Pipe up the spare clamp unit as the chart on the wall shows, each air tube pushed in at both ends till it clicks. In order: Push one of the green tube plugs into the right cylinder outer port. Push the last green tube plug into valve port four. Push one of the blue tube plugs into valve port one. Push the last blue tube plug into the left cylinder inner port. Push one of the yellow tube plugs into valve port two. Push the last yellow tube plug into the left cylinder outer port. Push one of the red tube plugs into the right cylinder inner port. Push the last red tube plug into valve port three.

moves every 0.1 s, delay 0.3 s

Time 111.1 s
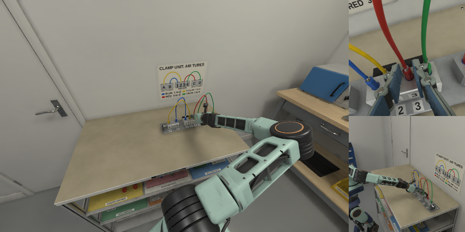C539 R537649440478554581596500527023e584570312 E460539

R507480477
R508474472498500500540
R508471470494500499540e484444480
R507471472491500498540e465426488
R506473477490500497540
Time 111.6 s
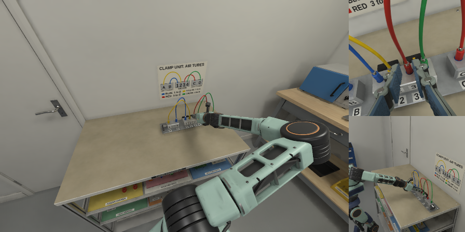C539 R539642432478555581596500526023e586565306 E460539

R505474482489499497540
R504474485489500497540e420434509
R505469484488500496533e420448505
R507466479486500496500e424460501
R507466480487500496500e440472497
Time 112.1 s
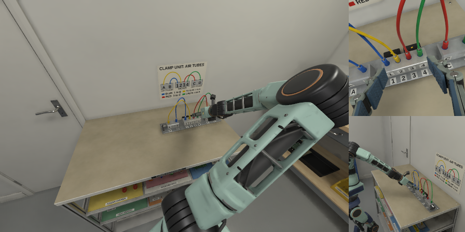C539 R543628419480568571596500527084e564528301 E460539

R506472482488500497500e461484495
R505480487491500498500
R504487491493500498500
R502493495
R501497498
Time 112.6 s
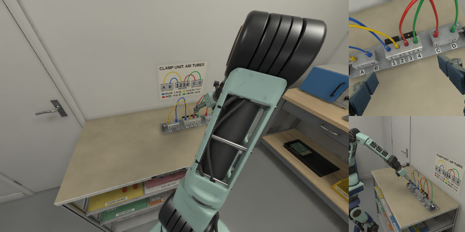C539 R546612409485583554596501527110e531509300 E460539

hold
hold
hold
hold
hold
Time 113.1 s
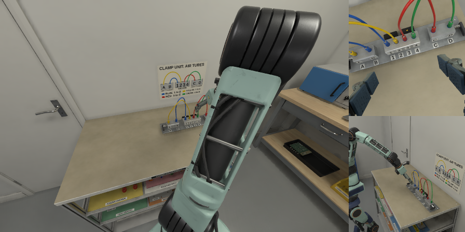C539 R546609406486585550596500527109e528508299 E460539

hold
hold
hold
hold
hold
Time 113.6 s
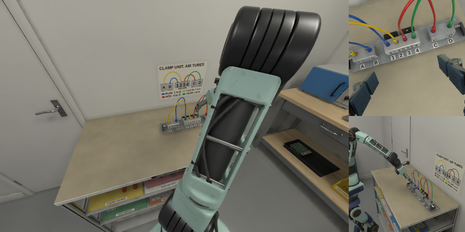C539 R546609406486585550596500527110e528508299 E460539

done
